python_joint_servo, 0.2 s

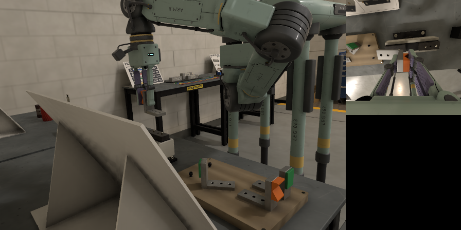R joints -57 118 59 114 51 103 -66, 569 -70 197, 0 0 -100, -6 -100 0, 23. Torso joints 589. Base. Camera 934 523 315, -59 -77 -24, -78 62 -7
arm.servo_j([-0.993, 2.055, 1.037, 1.987, 0.895, 1.799, -1.144])
arm.gripper.move(0.023)
torso.move(0.589)
base.move(0.000, 0.000, 0.000)

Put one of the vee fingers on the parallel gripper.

arm.servo_j([-0.973, 2.051, 1.038, 1.981, 0.900, 1.805, -1.246])
arm.gripper.move(0.011)
